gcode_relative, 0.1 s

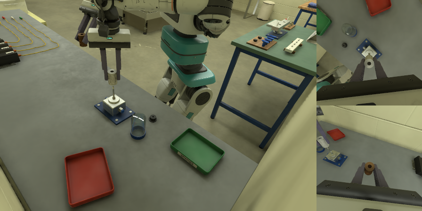R 563 18 1049, 54 48 -69, 66 -75 0, 32. L 485 291 1017, -1 1 -100, 98 -19 -1, 32. Base. Camera 589 918 1417, -33 -69 -64, -93 36 10

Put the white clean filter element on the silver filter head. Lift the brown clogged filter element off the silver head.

T1 G91 G1 X0.0 Y0.0 Z0.0 A0.0 B0.0 C0.0 S28.1
T2 G91 G1 X0.1 Y0.3 Z-0.4 A0.0 B0.0 C0.0 S28.1
